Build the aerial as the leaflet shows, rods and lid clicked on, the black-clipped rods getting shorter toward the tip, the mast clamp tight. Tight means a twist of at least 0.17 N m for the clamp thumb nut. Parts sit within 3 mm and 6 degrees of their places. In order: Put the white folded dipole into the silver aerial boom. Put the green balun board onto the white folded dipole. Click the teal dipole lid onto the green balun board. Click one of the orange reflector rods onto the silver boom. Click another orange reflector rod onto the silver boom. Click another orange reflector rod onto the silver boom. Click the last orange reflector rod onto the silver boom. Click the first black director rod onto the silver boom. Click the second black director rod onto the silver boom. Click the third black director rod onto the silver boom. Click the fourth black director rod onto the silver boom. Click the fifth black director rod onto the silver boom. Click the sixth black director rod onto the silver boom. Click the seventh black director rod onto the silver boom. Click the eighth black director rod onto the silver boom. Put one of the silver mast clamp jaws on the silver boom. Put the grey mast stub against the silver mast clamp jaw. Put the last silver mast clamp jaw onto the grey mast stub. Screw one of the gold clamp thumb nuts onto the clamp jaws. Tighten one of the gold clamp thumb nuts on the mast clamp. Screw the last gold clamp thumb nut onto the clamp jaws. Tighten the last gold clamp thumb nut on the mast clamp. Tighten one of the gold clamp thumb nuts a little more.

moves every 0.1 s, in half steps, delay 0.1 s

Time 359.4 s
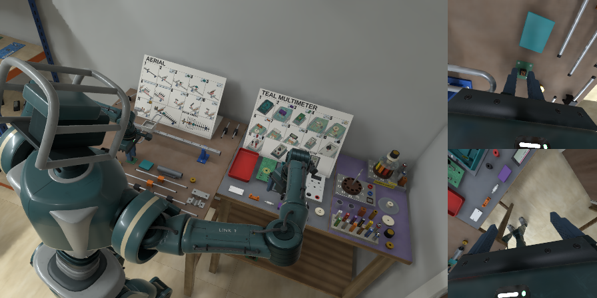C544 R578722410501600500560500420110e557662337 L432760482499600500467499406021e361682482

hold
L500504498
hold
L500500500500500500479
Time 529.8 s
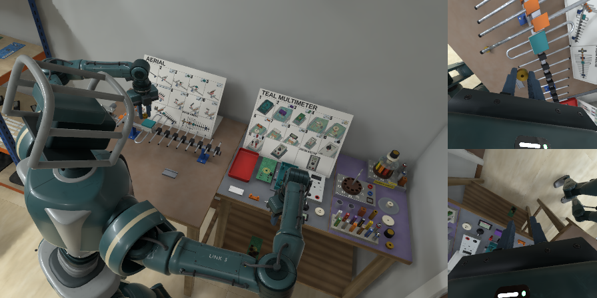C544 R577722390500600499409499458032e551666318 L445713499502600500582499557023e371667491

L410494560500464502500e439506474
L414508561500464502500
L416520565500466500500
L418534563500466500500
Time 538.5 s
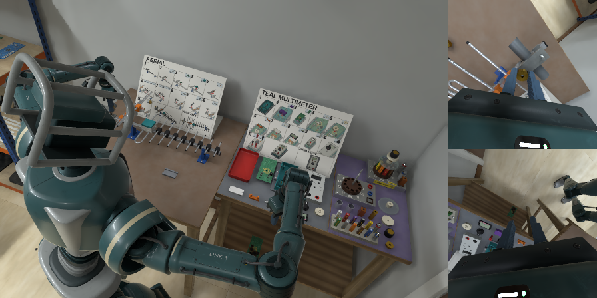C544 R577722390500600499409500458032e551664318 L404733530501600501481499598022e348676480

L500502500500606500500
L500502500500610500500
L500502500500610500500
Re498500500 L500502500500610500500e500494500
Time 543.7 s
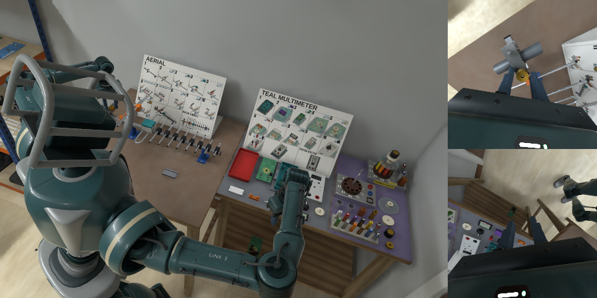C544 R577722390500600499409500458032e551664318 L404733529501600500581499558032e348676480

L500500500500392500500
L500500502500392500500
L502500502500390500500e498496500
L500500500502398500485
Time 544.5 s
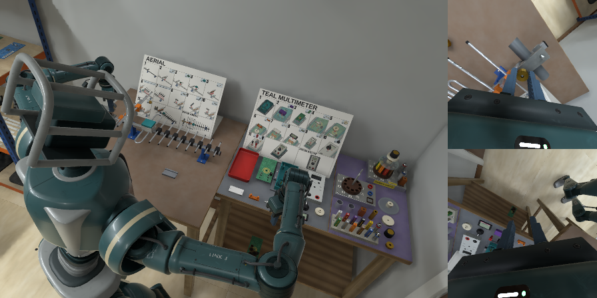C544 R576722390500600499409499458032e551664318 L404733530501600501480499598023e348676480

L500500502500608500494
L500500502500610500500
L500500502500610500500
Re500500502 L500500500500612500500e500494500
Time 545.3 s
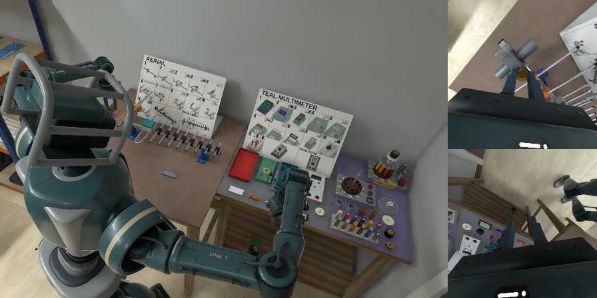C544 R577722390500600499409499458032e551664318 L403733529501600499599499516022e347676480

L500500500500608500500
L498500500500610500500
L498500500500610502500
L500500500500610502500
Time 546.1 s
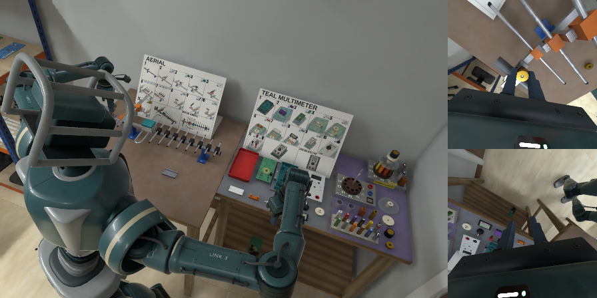C544 R577722390500600499409499458032e551664318 L402733530499600499508499400022e347677480

L498500500500608502500
L498500500500608500500
L500500500500610500500
L500500500500610500500
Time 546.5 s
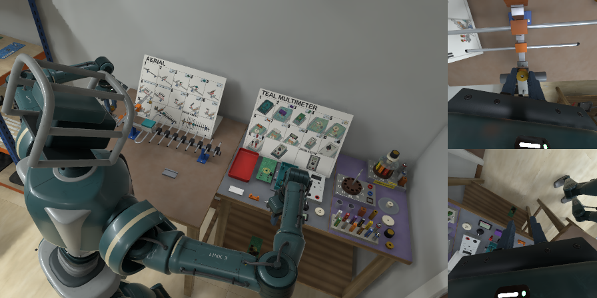C544 R577722390500600499409500458032e551664318 L402733531499600500432499426022e347676480

L498500500500610500500
L498500500500610500500
L498500500500608500500
L500500500500602500500
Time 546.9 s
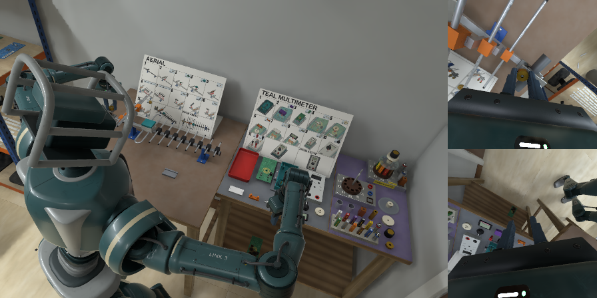C544 R577722390500600499409499458032e551664318 L403734531499600501400499500022e347676480

L500500500500562500500
L500500500500524500500
hold
hold
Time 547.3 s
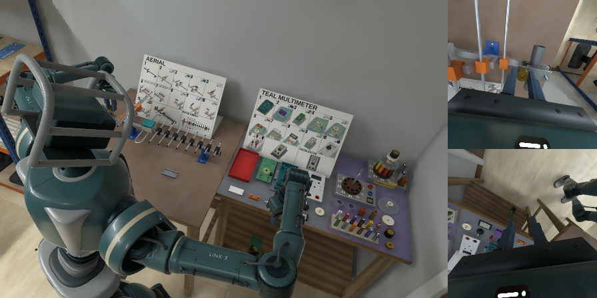C544 R577722390500600499409499458032e551664318 L404734531500600501407499538022e347677480

L498500500500500500515
L498500500500492500509
L498500500500454500500e500494502
Re502508502 L500500500500414500500
L500500500500394500500
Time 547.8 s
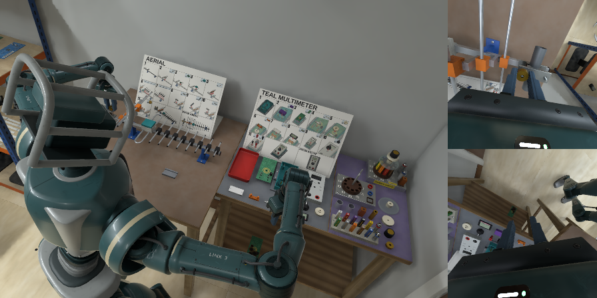C544 R577722390500600499409499458032e551664318 L403734531499600501403499524022e347676480

L500500500500390500500
L500500500500392500500
Re500500502 L500500500500392500500e502494502
L500498500500390500500
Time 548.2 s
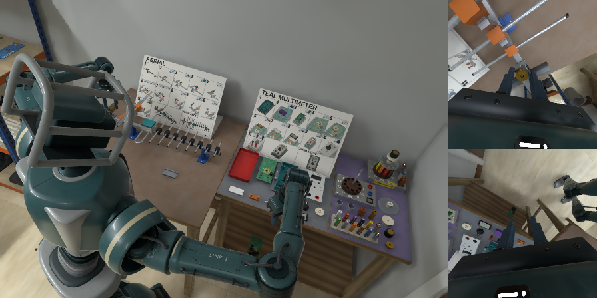C544 R577722390500600499409500458032e551665318 L402734531499600501416499446031e347677480

L502498500500388500500
L500502500500392500500
L500502500500392500500
L500500500500390500500
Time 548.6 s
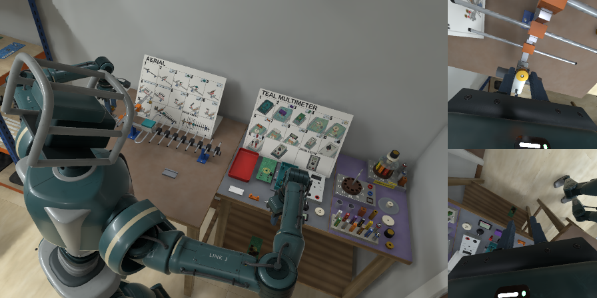C544 R577722390500600499409500458032e551665318 L402734530499600500482499402031e347676480

L500500500500390500500
L500500500500392500500
L500500500500390500500
L500500500500390500500
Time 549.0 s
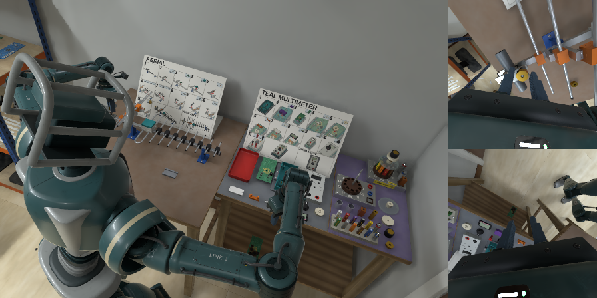C544 R577722390500600499409499458032e551665318 L402734529499600499560499420031e348676480

Re498500500 L500500500500390500500e500494500
L500500500500390500500
L500496502500390500500
L500500500500390500500
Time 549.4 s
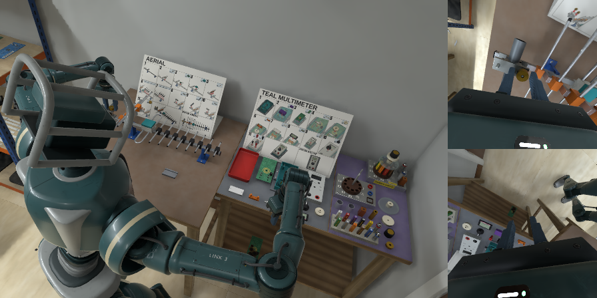C544 R577722390500600499409500458032e551665318 L403733529500600499600499490031e348676480

L500500500502390500500
L500500498500390500500
L500500498500390500500
L500502500500390500500
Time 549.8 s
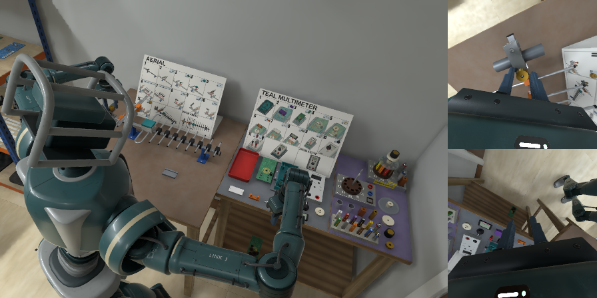C544 R577722390500600499409500458032e551665318 L404733529501600500575500566031e348676480

L500500500502390500500
L500500500502392500500
L500500500500398500485e498496500
L500500500500438500500
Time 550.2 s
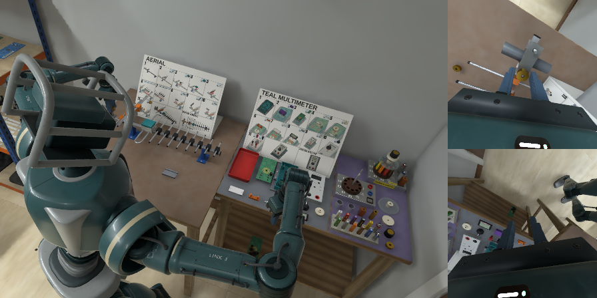C544 R577722390500600499409500458032e551665318 L404733530501600501501499600031e347677480

L500500500500486500500
L500502500500544500500
L500502502500588500500
L500502500500606500500
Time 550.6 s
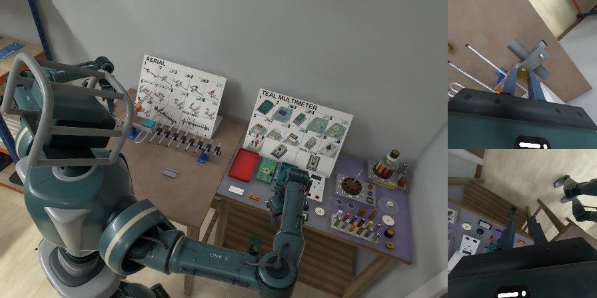C544 R577722390500600499409500458032e551665318 L404733530501600501489499599023e348676480

L500502500500610500500
L500502500500610500500
L498500500500608500500
L500500500498608500500
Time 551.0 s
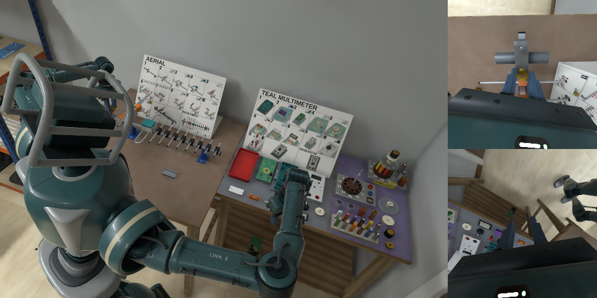C544 R577722390500600499409500458032e551665318 L404733530501600500564499577023e347676480

Re498500500 L500500500498610500500e500494502
L500500500500610500500
L498500500500610500500
L498500500500610500500
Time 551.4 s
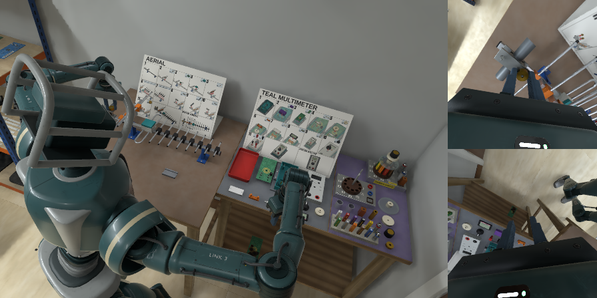C544 R577722390500600499409499458032e551665318 L403733529501600499600499506023e348676480

L498500500500610500500
L500500500500608500500
L500500500500610500500
L498500500500610500500
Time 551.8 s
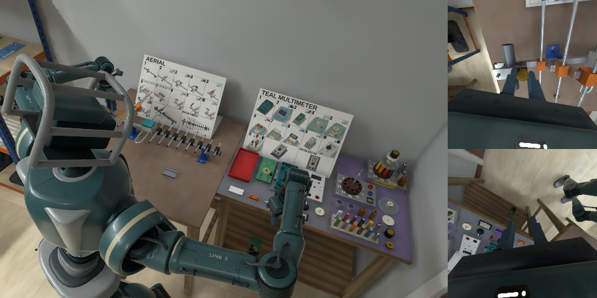C544 R577722390500600499409500458032e551665318 L403733529500600499572499431023e347676480

L498500500500610500500
L498500500500610502500
L498500500500610502500e500496502
L498500500500610500500
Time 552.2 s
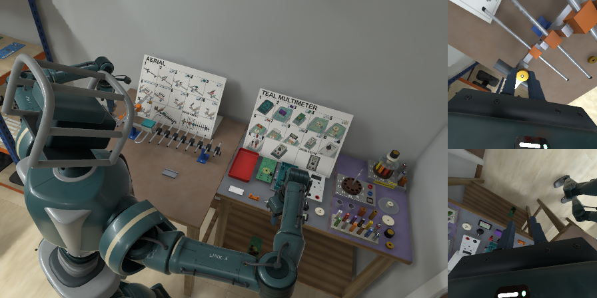C544 R577722390500600499409499458032e551665318 L402733530499600499498499400023e347677480

L498500500500610500500
L498500500500608500500
L498498502500610500500
L498498502500610500500
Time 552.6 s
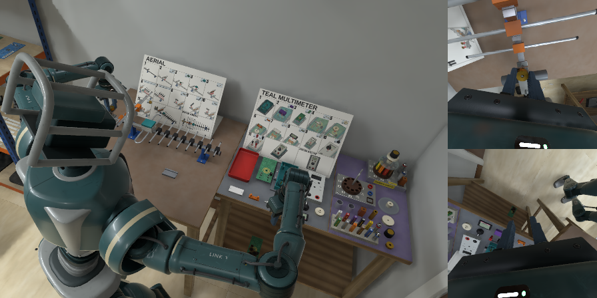C544 R577722390500600499409499458032e551664318 L403734531499600500425499434023e347676480

L498498502500610500500
Re498500500 L498500502500608500500e502494502
L500500502500602500500
L500500502500564500500
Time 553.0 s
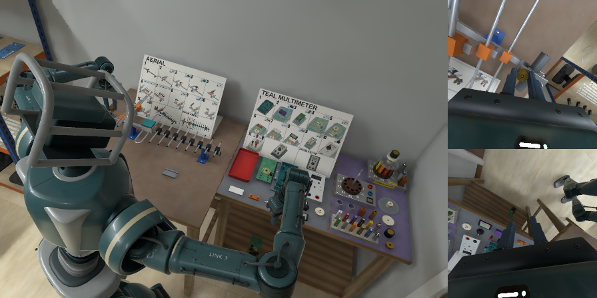C544 R577722390500600499409500458032e551664318 L403734531499600501400499510023e348676480

L500500502500524500500
hold
hold
L500500502502500500514
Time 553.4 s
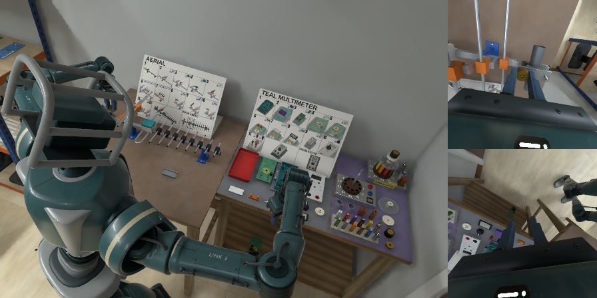C544 R577722390500600499409500458032e551664318 L403734531499600501408499538023e348676480

L500500502502492500509
L500500500500454500500
L500500500500412500500
L502500500500394500500
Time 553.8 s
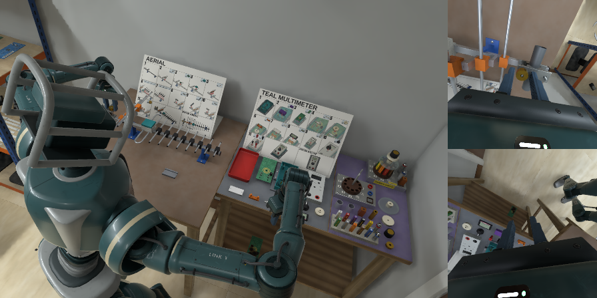C544 R577722390500600499409500458032e551664318 L403734531499600501403499525032e347676480

L500500500500390500500
L500500500500390500500
L500500500500390500500
L500500500500390500500
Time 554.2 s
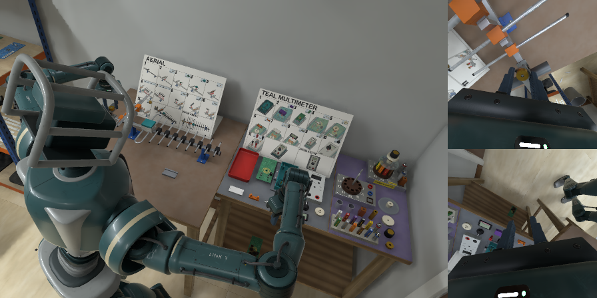C544 R577722390500600499409500458032e551664318 L403734531499600501415499447032e348676480

L500500500500390500500
L500500500500390500500e498496500
Re500502498 L500500500500392500500
L500500500500392500500
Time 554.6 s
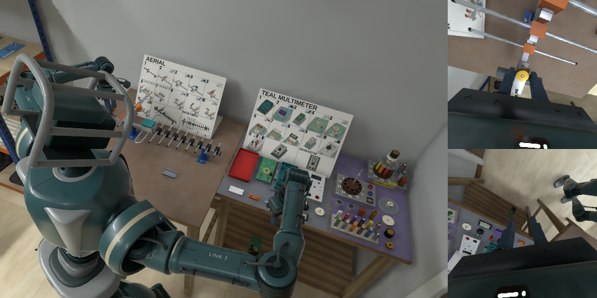C544 R577722390500600499409500458032e551664318 L402734530499600499482499402032e348676480

L500502500500390500500e498498500
L500500500500388500500
L500500500500390500500
L500500500500390500500
